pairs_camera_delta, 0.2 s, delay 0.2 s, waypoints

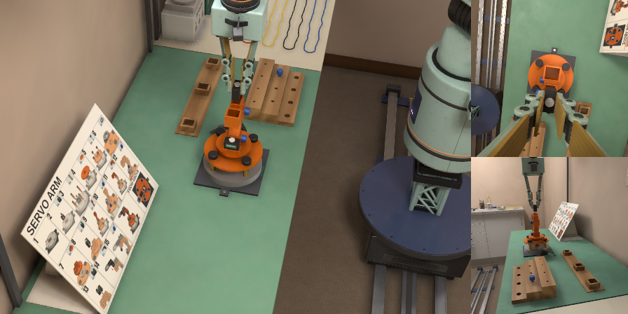R 5 -186 1672, -2 69 72, -98 -16 12, 19. Base. Camera 1339, 4 -71 -71

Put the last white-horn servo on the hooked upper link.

position x=+0 y=+11 z=+9 rotation rx=+0.0 ry=-0.2 rz=-0.1 grip=-10 | base forward=+0 left=+0 turn_left=+0.0
